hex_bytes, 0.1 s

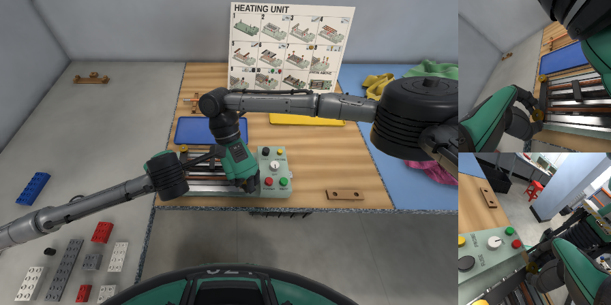R 39 495 256, 0 100 0, 51 0 -86, 18, tips 15 29 124, 24 62 125, 6 62 125, -10 43 56, -22 42 51. L -138 494 258, 0 100 -1, 50 0 -86, 17, tips 15 -30 124, 24 -63 125, 6 -61 124, -10 -43 56, -22 -42 51. Base. Head 0 52. Camera 1362, 0 82 57, 100 0 0

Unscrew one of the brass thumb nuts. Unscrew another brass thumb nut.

7F57FC7FF7FE7FF813F947FE78B82780B83280C80083480E800800800800800800800800800800800800F8F7E787F83F80A7B08268037D181B800800800800800800800800800800800
